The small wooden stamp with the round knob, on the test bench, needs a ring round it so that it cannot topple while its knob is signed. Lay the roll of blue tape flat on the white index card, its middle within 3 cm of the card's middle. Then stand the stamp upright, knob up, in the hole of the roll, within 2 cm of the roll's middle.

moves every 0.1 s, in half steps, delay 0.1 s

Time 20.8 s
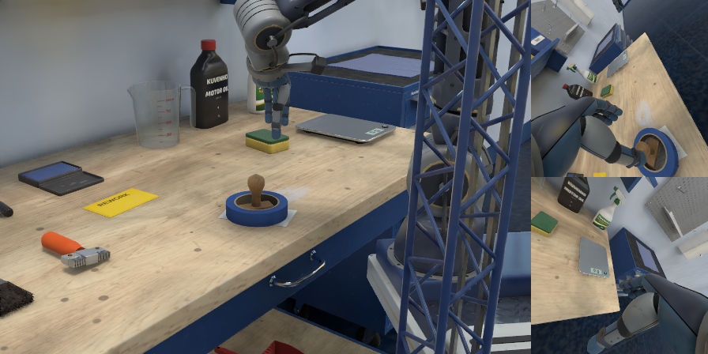C519 R587551589500600500488500599081t513490603i518589604m503590605r489590602e638490497 L503568515501600501487501401065t512500605i517422606m503422605r489422602e571490489

done
